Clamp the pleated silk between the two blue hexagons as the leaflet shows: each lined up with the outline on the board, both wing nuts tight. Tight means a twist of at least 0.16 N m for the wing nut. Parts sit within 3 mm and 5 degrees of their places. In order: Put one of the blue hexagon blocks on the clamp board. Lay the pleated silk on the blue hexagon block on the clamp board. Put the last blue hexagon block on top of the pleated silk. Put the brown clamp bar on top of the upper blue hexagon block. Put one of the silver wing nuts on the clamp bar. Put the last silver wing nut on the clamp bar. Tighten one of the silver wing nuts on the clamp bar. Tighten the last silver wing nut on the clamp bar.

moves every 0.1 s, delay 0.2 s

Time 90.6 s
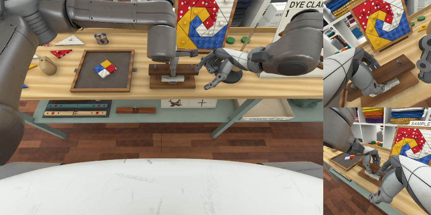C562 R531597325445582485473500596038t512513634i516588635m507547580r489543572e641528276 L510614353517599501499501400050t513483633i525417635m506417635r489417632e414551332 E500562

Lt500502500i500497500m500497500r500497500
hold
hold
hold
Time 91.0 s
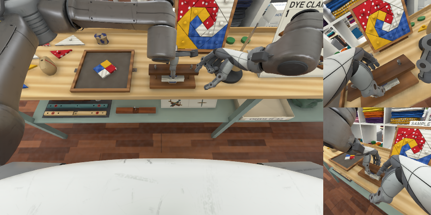C562 R531597325445582485473500596038t512513634i516588635m507547580r489543572e641528276 L510614353517599501499501400062t512488634i525410635m507410635r489410632e414551332 E500562

hold
L498487498
L494474497501501498500
L483466492503504493500e470489490
L471465485504507489500
L460471478504509487500
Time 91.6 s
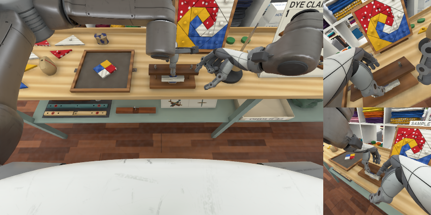C563 R531597325445582485473500596038t512513634i516588635m507547580r489543572e641528276 L508608352519598502498502400062t512488634i525410635m507410635r489410632e408547331 E500562

L454478474502510486500
L452486471499510486500
L451492471496509487500
L450498471494508488500
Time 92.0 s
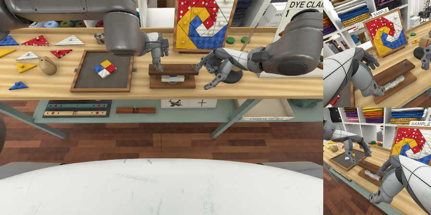C562 R531597325445582485473500596038t512513634i516588635m507547580r489543572e641528276 L496598345535594504488508401062t512488634i525410635m507410635r489410632e388545321 E500562

L450501472493508488500
L452502474493506490500
L455502476493504492500
L465502482495502495500
